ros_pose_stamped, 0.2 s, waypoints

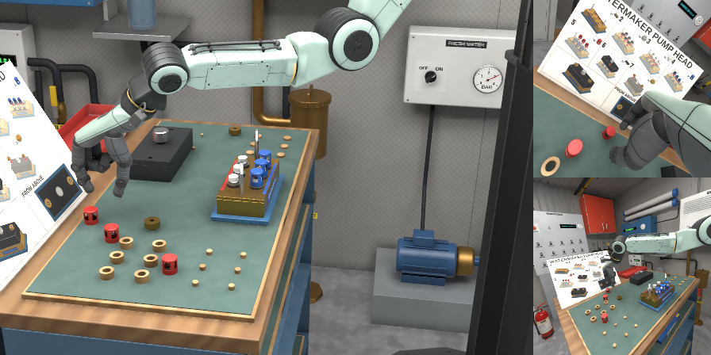R 791 115 85, 1 1 -100, 92 -39 0, 22, tips 19 27 149, 20 85 150, 8 52 89, -13 48 80. Base. Camera 672 1443 720, -12 -90 -43, -99 13 1
pose: {position: {x: 0.7911, y: 0.1148, z: 0.0849}, orientation: {x: -0.833, y: -0.553, z: -0.007, w: 0.002}}
gripper: {position: 0.0222}
thumb: {thumb_x: 0.0192, thumb_y: 0.0273, thumb_z: 0.1488}
index: {index_x: 0.0198, index_y: 0.0850, index_z: 0.1498}
middle: {middle_x: 0.0080, middle_y: 0.0522, middle_z: 0.0895}
ring: {ring_x: -0.0133, ring_y: 0.0485, ring_z: 0.0797}
base: {forward: 0.0000, left: 0.0000, turn_left: 0.000}

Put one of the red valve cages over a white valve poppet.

pose: {position: {x: 0.8111, y: 0.1153, z: 0.0724}, orientation: {x: -0.847, y: -0.531, z: -0.005, w: -0.007}}
thumb: {thumb_x: 0.0194, thumb_y: 0.0278, thumb_z: 0.1488}
index: {index_x: 0.0196, index_y: 0.0851, index_z: 0.1497}
middle: {middle_x: 0.0080, middle_y: 0.0523, middle_z: 0.0897}
ring: {ring_x: -0.0133, ring_y: 0.0482, ring_z: 0.0794}
